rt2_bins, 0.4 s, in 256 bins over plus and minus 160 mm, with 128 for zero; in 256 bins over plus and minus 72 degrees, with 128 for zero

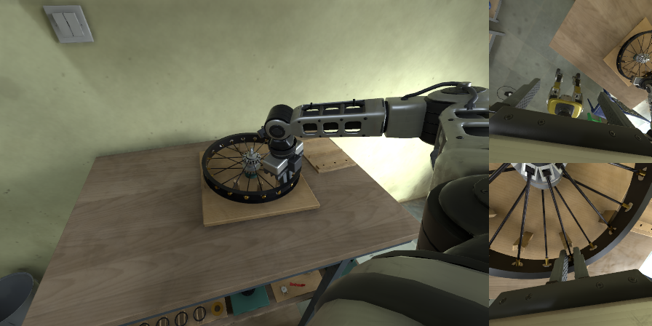R 380 -433 76, -3 -23 -97, 11 -97 22, 12. L 400 48 510, 0 0 -100, 0 -100 0, 110. Base. Head -39 39. Camera 106 -54 508, 60 -49 -63, -63 -77 0

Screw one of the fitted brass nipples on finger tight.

0 129 130 129 93 121 124 226 128 128 128 128 128 128 0 128 128 128 128 128
